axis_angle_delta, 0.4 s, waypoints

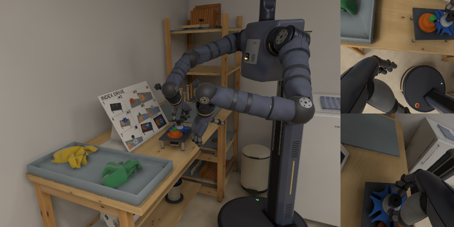R 491 -21 960, 12 -19 -97, -85 -53 0, 35, tips 15 22 124, 24 72 125, 6 72 125, -10 41 66, -21 39 60. L 425 265 999, -68 -35 -64, -73 27 63, 96, tips 15 12 123, 21 -106 124, 4 -106 125, -13 -107 122, -28 -104 102. Base. Camera 749 1161 1375, -17 -94 -30, -98 19 -5

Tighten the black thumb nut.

right position: 0.0 0.0 0.0; rotation: 0.84 0.03 -0.53 0.1; gripper: 2.1; thumb: 0.0 0.5 0.0; index: 0.0 -0.9 0.0; middle: 0.1 -0.8 0.0; ring: 0.0 0.0 -0.1; little: 0.0 0.0 0.0
left position: 0.0 0.0 0.0
base: 0.0 0.0 0.0
